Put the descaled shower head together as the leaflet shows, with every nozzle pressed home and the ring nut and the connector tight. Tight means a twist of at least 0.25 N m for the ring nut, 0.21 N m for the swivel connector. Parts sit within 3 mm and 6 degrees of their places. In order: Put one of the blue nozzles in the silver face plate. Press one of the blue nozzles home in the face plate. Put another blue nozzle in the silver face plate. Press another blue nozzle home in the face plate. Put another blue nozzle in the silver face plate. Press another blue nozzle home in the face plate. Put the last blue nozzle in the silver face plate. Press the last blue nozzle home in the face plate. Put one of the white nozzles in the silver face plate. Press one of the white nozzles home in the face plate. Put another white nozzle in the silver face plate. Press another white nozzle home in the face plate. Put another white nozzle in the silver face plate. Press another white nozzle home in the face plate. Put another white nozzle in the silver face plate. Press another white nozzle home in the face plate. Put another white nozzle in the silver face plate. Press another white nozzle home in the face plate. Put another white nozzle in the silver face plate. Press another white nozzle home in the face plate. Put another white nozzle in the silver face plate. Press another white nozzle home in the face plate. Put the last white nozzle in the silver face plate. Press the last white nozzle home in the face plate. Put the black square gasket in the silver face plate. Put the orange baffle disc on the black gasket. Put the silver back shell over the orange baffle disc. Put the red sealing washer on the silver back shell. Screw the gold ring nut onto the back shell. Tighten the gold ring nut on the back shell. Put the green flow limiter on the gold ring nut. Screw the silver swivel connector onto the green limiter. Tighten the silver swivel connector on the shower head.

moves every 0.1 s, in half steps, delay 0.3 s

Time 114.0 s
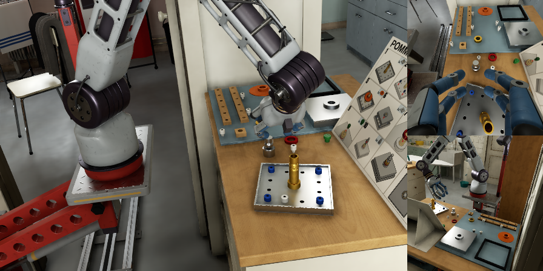C529 R529611467494576565600500508034t518475646i518525646m482525647r482475646e471500457

R500546595476500497500
R500554570486500498500
R501552540493500499500
R500542518
R500524504
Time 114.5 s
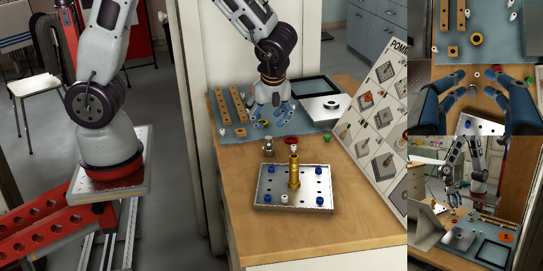C529 R529623496497593537600500508034t518475646i518525646m482525647r482475646e467494479

hold
hold
R500500500
hold
hold
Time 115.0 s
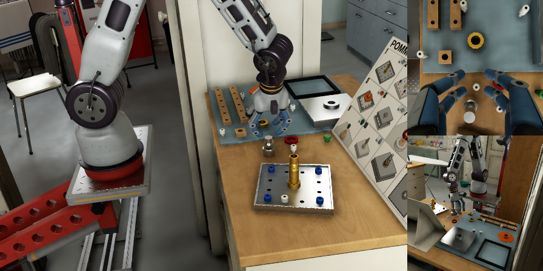C529 R529631502497594534600500508034t518475646i518525646m482525647r482475646e473497482

hold
R501516502t500503500i500497500m500497500r500503500
R505532504t500504500i500496500m500495500r500504500
R504532503t500504500i500496500r500504500
R500520500t500504500i500496500m500495500r500504500
R500510500t500504500i500496500m500495500r500504500
Rt500504500i500496500m500495500r500504500
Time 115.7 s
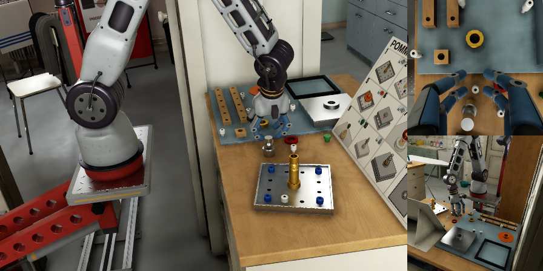C529 R529636502497594534600500508028t518478646i518522646m482522647r482478646e476499482

Rt500504500i500496500m500495500r500504500
Rt500504500i500496500m500495500r500504500
Rt500504500i500496500m500495500r500504500
Rt500504500i500496500m500499500r500502500
Rt500504501i500496501r500499500
